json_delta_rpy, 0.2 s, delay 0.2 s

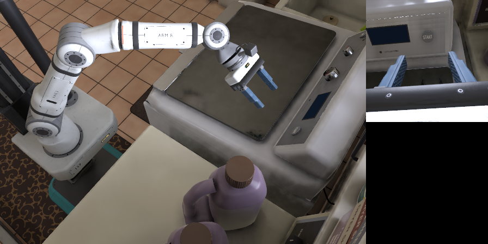R 697 400 238, 80 0 -60, 0 -100 0, 67. Camera 880 -138 991, -37 37 -85, 80 60 -8

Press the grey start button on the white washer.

{"arm": {"position": {"x": -1.4, "y": 0.1, "z": 1.4}, "rotation": {"roll": 0.0, "pitch": 0.4, "yaw": 0.1}, "grip": 1.00}}
